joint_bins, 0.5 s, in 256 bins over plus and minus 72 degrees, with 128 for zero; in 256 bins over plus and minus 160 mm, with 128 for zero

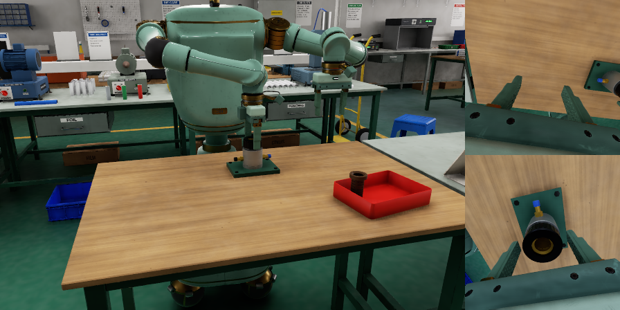R joints 90 -2 -102 77 -122 92 136, 451 69 897, 0 0 -100, 99 11 0, 80. L joints 67 59 -56 109 124 -128 90, 454 319 984, 0 0 -100, 0 -100 0, 70. Torso joints 335. Base. Camera 1559 -156 1243, -94 14 -33, 15 99 -1

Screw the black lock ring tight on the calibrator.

137 132 132 137 132 136 129 186 128 128 128 128 128 128 128 162 128 128 128 128
